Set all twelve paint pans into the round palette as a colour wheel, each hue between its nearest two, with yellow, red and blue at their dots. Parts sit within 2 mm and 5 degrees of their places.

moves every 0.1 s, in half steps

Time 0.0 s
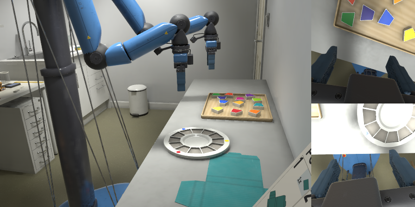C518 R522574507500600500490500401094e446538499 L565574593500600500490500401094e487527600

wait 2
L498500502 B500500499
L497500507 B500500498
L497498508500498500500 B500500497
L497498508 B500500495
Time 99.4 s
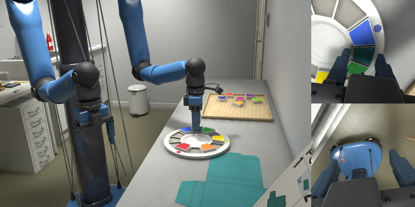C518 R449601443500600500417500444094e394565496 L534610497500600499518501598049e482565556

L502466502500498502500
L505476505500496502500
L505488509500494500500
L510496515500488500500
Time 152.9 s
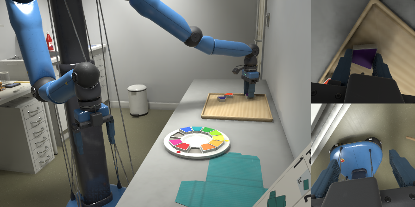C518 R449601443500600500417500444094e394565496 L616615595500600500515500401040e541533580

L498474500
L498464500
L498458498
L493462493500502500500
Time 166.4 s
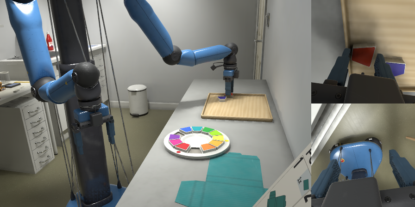C518 R449601443500600500417500444094e394565496 L593614604500600500456500410047e517553581

L500506502
L500506502
L500504500
L498502500
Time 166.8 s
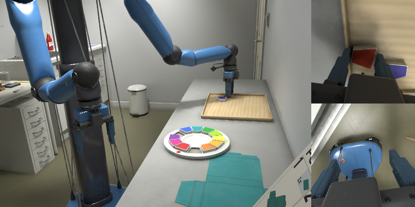C518 R449601443500600500417500444094e394565496 L593615605500600500456500410047e517553581

hold
L500500500
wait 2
L500500500500498500487
hold
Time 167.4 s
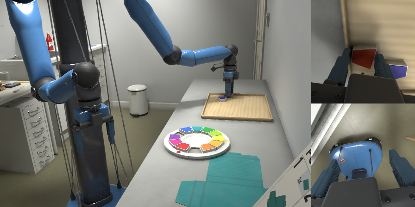C518 R449601443500600500417500444094e394565496 L593615605500600500456500410047e517553581

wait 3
L500500500500502500493
L500500500500500500504
hold
L500500500500500500500
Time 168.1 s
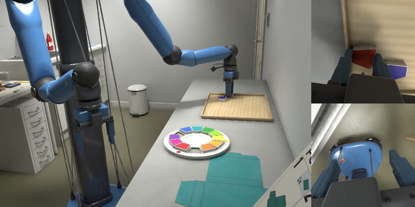C518 R449601443500600500417500444094e394565496 L593615605500600500456500410040e517553581

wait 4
L500498500
L500494500
L500488500
L498484500
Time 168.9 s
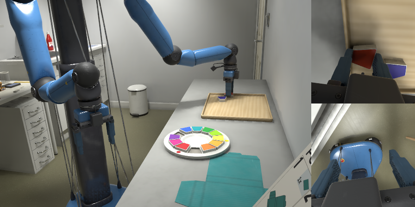C518 R449601443500600500417500444094e394565496 L593614605500600500456500410040e517553581

L498482500
L500480500
L500484500
L502490500
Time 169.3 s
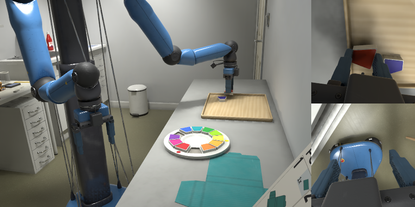C518 R449601443500600500417500444094e394565496 L593611605500600500456500410040e517553581

L500494500
hold
hold
hold
hold
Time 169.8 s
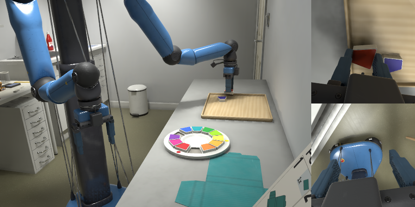C518 R449601443500600500417500444094e394565496 L593610605500600500456500410040e517553581

L500496500
L500492500
L500486500
L500480500
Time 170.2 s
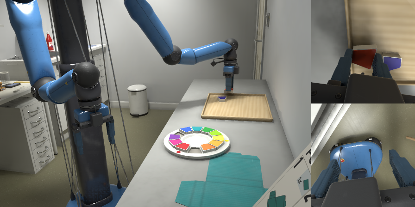C518 R449601443500600500417500444094e394565496 L593608605500600500456500410040e517553581

L498476498
L495478493
L494482487
L491488477
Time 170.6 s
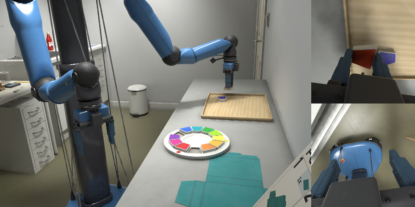C518 R449601443500600500417500444094e394565496 L592603603501600500456500410040e516554580

L487494467500498500500
L482498456500496500500
L476498445
L472498435500496500500
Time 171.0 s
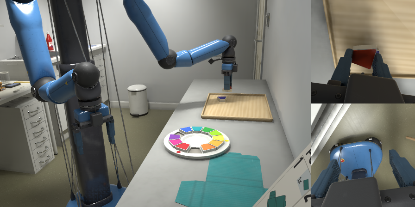C518 R449601443500600500417500444094e394565496 L588603594501600500458500409040e511557576

L470500430
L467502424500496500500
L464502420498496502500
L464500418498496502500
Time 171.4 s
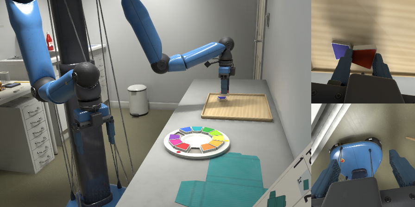C518 R449601443500600500417500444094e394565496 L579603575500600500461500408040e503561570

L466498418500496500500
L466498420500496500500
L467498422498496500500
L464498420498496500500
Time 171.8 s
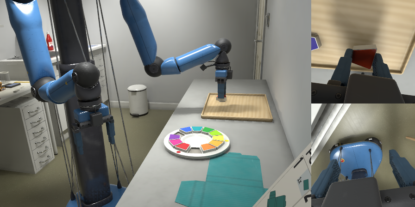C518 R449601443500600500417500444094e394565496 L573603560501600501464501407040e495563565

L464498420498496500500
L466500420498494500500
L468500420
L468500420500496500500
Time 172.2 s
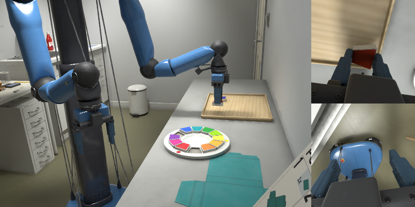C518 R449601443500600500417500444094e394565496 L564603540501600500467501405040e490564562

L468500420500496500500
L468500418498496500500
L468500416498496500500
L464500418498496500500
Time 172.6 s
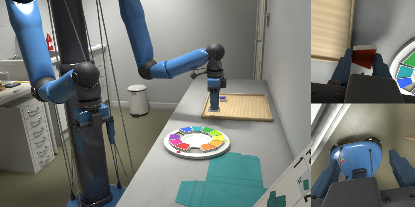C518 R449601443500600500417500444094e394565496 L557603524501600500470501405040e488564559

L463498423498496500500
L465498422500496502500
L466500420500496502500
L466498420498494500500
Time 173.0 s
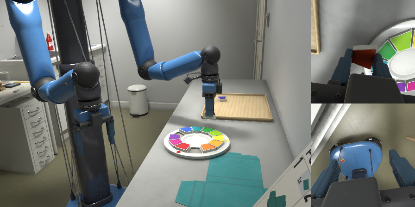C518 R449601443500600500417500444094e394565496 L548603504500600501474501403040e488564554

L466498420
L468498418498496500500
L468498418500496500500
L468498420500496500500
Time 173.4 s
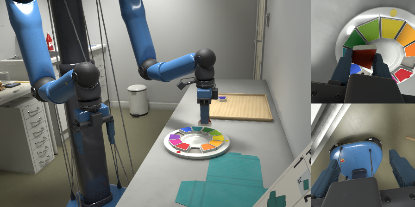C518 R449601443500600500417500444094e394565496 L540603487501600501477501403040e490562547

L468498420498496500500
L469498424498496500500
L467500428498496500500
L470500434498496500500
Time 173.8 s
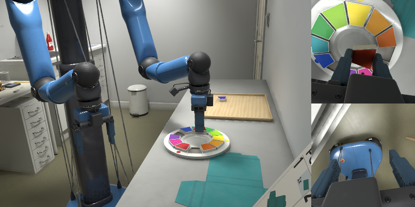C518 R449601443500600500417500444094e394565496 L533603470501600500480500402040e491559538

L473500441500496500500
L479500453
L484502462
L488508471498498500500
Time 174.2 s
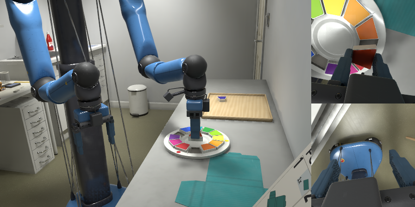C518 R449601443500600500417500444094e394565496 L529603460501600501482501402040e492556531

L491514483
L495520493
L498522498
L500520498
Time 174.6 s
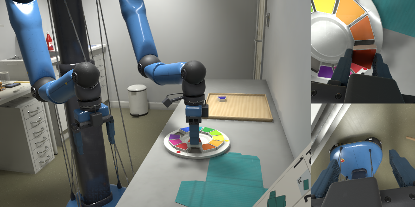C518 R449601443500600500417500444094e394565496 L528608458500600500483500402040e491556529

L500518500
L500510500
hold
hold
L500504502
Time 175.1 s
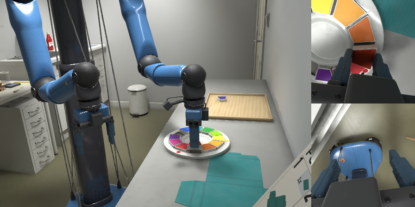C518 R449601443500600500417500444094e394565496 L528610458501600500483500402040e491556530

L500508502
L500510500
L500510500
L500508500
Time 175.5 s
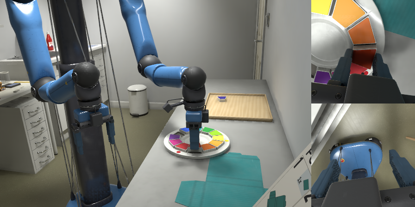C518 R449601443500600500417500444094e394565496 L528612458501600500483500402040e491556530

L500506500
hold
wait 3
L500500500
hold
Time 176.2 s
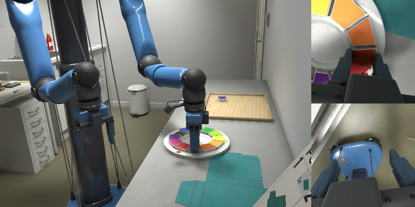C518 R449601443500600500417500444094e394565496 L528613458501600500483500402040e491556530

hold
L500500500
L500502500
L500504500
L500506500
L500506502
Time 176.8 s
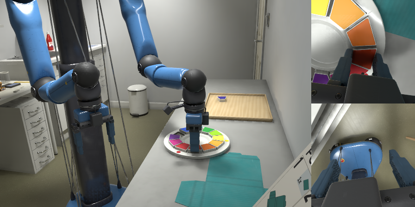C518 R449601443500600500417500444094e394565496 L528614458501600500483500402040e491556530

L500506500
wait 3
L500500500500500500514
L500500500500500500509
hold
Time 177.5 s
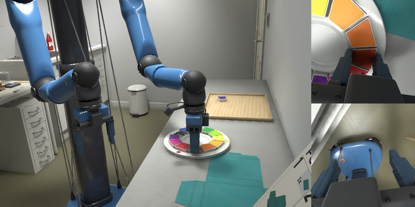C518 R449601443500600500417500444094e394565496 L528615458501600500483500402040e491556530

hold
hold
hold
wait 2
L498496500
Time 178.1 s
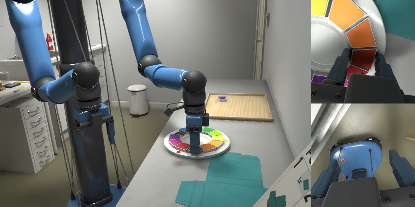C518 R449601443500600500417500444094e394565496 L528615458501600500483500402049e491556530

L498492500
L498482502
L500472502
L500466502
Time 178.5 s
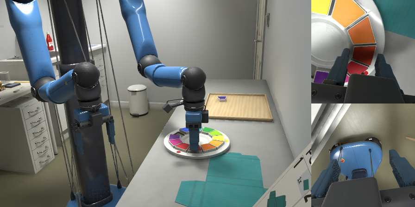C518 R449601443500600500417500444094e394565496 L528611458501600500483500402049e491556530

L501468504500500500504
L504480512
L509490519
L512496531
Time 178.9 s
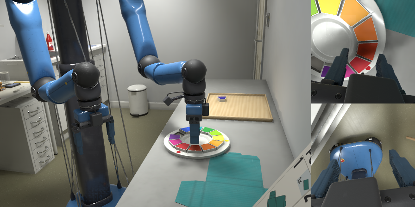C518 R449601443500600500417500444094e394565496 L529606461501600500483500402053e491557531

L518498542
L520502558
L524502569
L528500579
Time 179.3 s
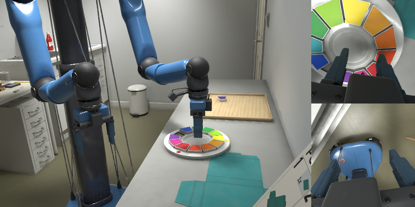C518 R449601443500600500417500444094e394565496 L533607473501600500483500402053e490560539

L532496584502498500500
L530496585
L528498585
L530498585
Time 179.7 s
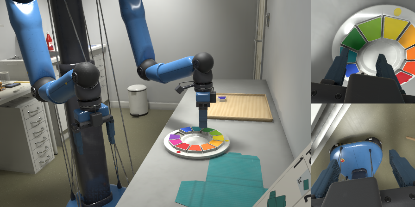C518 R449601443500600500417500444094e394565496 L540606491500600500483500401053e488563549

L532500584500498500500
L532502584
L532502584
L532502584
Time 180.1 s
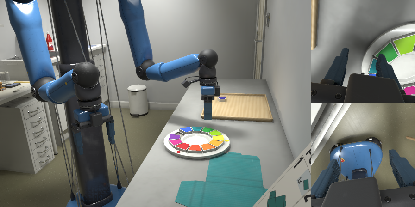C518 R449601443500600500417500444094e394565496 L548606509500600499484499401053e486565557

L530502585
L530500585
L532500584502498500500
L530500585
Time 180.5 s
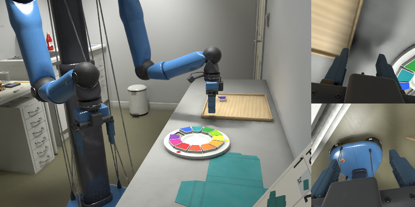C518 R449601443500600500417500444094e394565496 L555606528500600500485500401053e485565561

L530500585
L530500585
L532500584
L532500584502498500500
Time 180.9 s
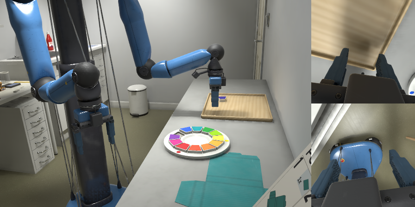C518 R449601443500600500417500444094e394565496 L562607547500600500485500401053e486565564

L530498585
L530500583
L532500582
L532500584
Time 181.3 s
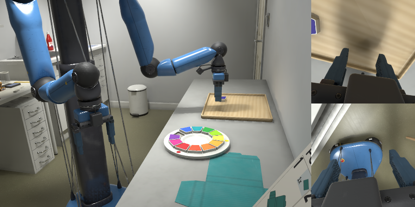C518 R449601443500600500417500444094e394565496 L569607565500600500486500401053e492564567

L534500584
L531500578500498500500
L529498573
L521498560
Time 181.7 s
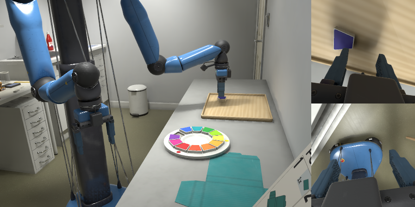C518 R449601443500600500417500444094e394565496 L577607582500600499487499401053e499562571

L515502548
L511506535
L509510523
L506512511
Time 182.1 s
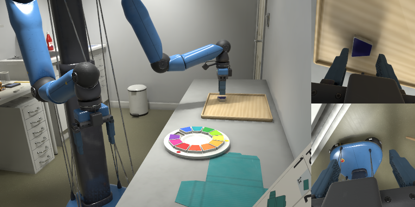C518 R449601443500600500417500444094e394565496 L579608590500600500487500401053e503561574

L501512504
L500508500
L500504500
L500502500
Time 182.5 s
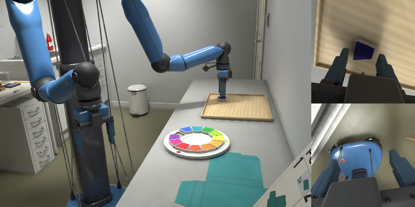C518 R449601443500600500417500444094e394565496 L580610591500600500487500401053e503561574

hold
hold
hold
L500502498
L500506498
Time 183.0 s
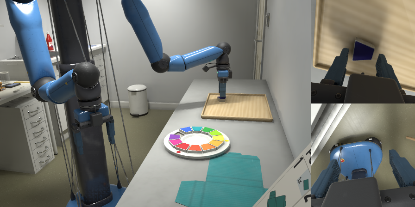C518 R449601443500600500417500444094e394565496 L580611591500600500487500401053e503561574

L500512498
L500516498
L500518500
L500516500
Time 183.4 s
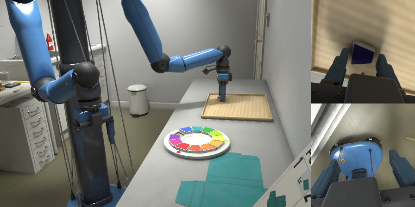C518 R449601443500600500417500444094e394565496 L580614590500600500487500401053e503561574

L500512500
L498510500
hold
hold
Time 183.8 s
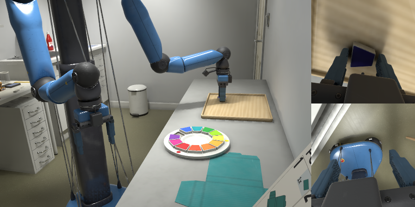C518 R449601443500600500417500444094e394565496 L580616590500600500487500401053e502561574

L500498502500498498482
hold
L500500500500500500500
hold
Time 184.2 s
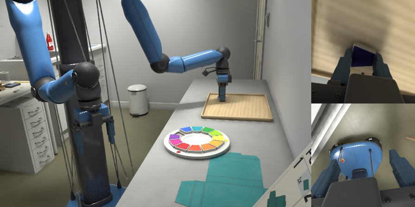C518 R449601443500600500417500444094e394565496 L580616591500600500487500401041e502561574

hold
hold
L500500500500500500494
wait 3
L500498500
L500494500
L500484500
L500472500
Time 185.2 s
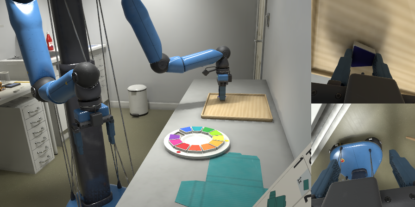C518 R449601443500600500417500444094e394565496 L580614591500600500487500401040e502561574

L500462498
L497458496
L492462489500496500500
L485470478500494500500
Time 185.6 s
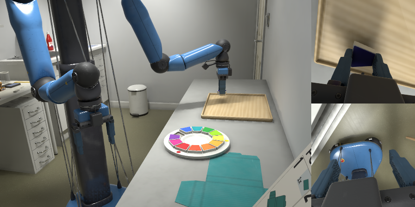C518 R449601443500600500417500444094e394565496 L579606589501600500489500401040e502561573

L477480465500490500500
L471490452500486502500
L463496437500482502500
L457498427500480500500
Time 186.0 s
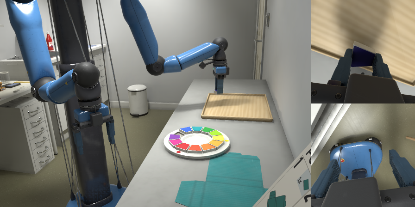C518 R449601443500600500417500444094e394565496 L573603579500600501499501400040e496563570

L455500426500480500500
L453500424498480500500
L451500424498478500500
L453500424498478500500
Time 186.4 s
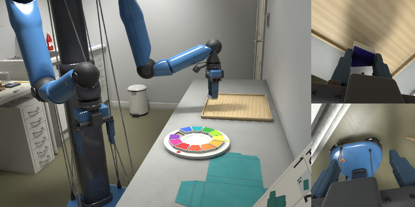C518 R449601443500600500417500444094e394565496 L562603562500600501515501401040e485565566

L453500424498478500500
L453500424498478500500
L453500426500478500500
L453500426500480500500
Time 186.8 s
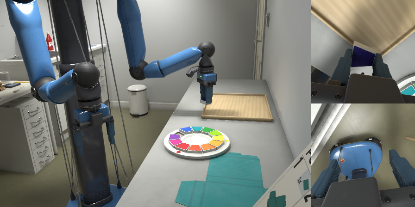C518 R449601443500600500417500444094e394565496 L551603546501600501531501405040e477566566

L455498424498480500500
L454498422498478500500
L454500422498478502500
L455500424498478502500
